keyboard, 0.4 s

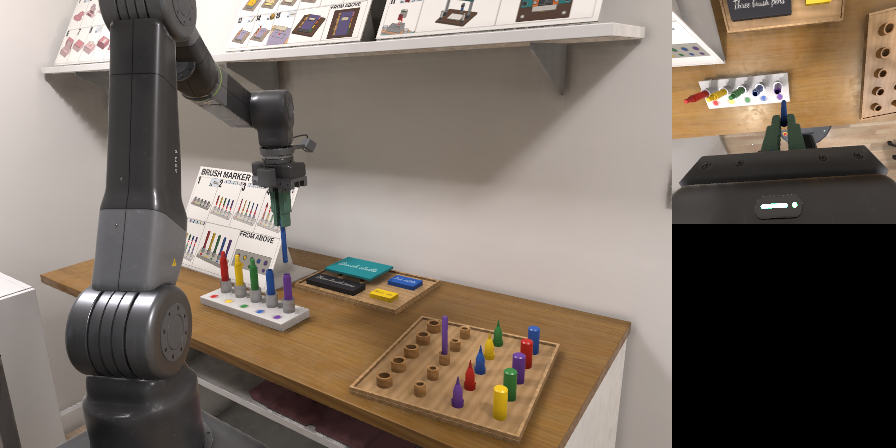R -124 294 1096, 0 100 -1, 78 -1 -62, 9. Base. Camera 529, -1 27 96, 100 4 0

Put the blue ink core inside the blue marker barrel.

> a34 f12 w42 x2
